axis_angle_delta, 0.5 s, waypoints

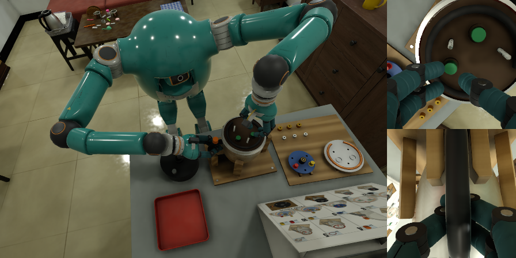R 484 98 131, 1 84 -54, -100 1 0, 0, tips 0 14 137, 12 -2 141, -12 -6 141. L 491 217 230, -1 0 -100, -81 -58 1, 14, tips 0 16 145, 12 -15 147, -12 -15 147. Base. Camera 798 20 784, -54 1 -84, 19 97 -11

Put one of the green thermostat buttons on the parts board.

right position: 0.3 -0.4 0.1; rotation: 0.34 0.70 -0.63 0.1; thumb: 0.0 1.8 -1.6; index: 0.0 -1.7 -1.0; middle: 0.0 -1.4 -0.9
left position: -0.2 -0.2 -2.9; rotation: -0.04 0.00 1.00 0.4; gripper: 1.2; thumb: 0.0 -0.2 0.0; index: 0.0 0.2 0.0; middle: 0.0 0.2 0.0
base: 0.0 0.0 0.0
